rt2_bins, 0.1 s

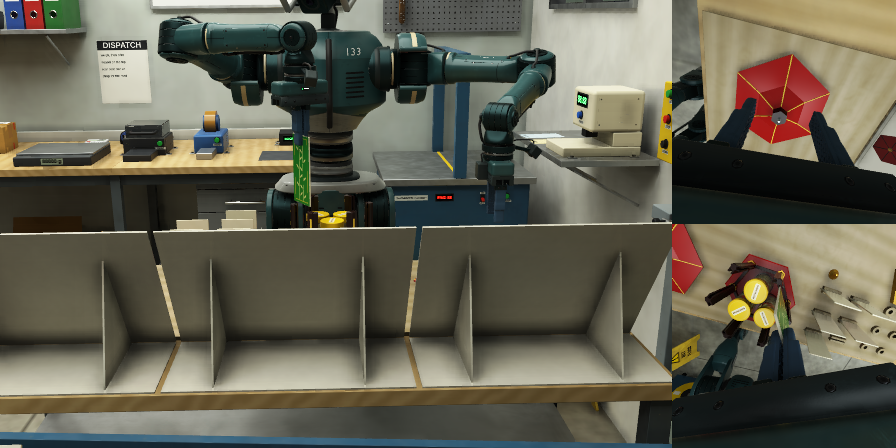R 468 -63 342, 0 0 -100, 51 -86 0, 2. L 450 358 171, 0 0 -100, 100 -1 0, 62. Base. Camera 2002 -12 597, -96 1 -28, 2 100 -1

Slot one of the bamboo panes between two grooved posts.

0 128 128 127 128 128 128 254 128 128 128 128 128 128 110 128 128 128
